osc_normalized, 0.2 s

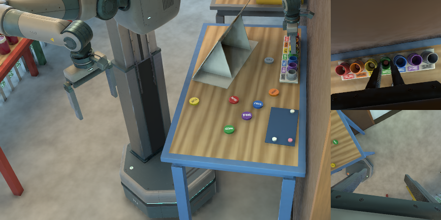R 410 -531 459, 0 0 -100, 0 -100 0, 128. L 412 574 62, 10 6 -99, 55 -84 0, 26. Base. Camera 1394 -998 1356, -59 44 -67, 67 73 -11

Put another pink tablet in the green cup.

[0.000, 0.000, 0.000, 0.000, 0.000, 0.000, -1.00, -0.020, 0.009, 0.019, -0.016, 0.013, 0.139, 0.18, 0.000, 0.000, 0.000]
